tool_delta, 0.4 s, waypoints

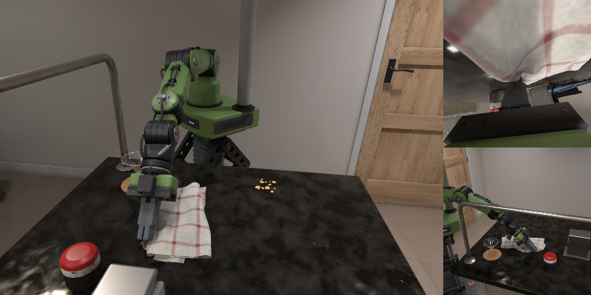R -150 420 470, -8 71 -70, 98 -6 -17, 2. Camera 1340, 1 42 91, 100 -1 0

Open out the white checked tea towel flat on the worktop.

R438484410504507495498
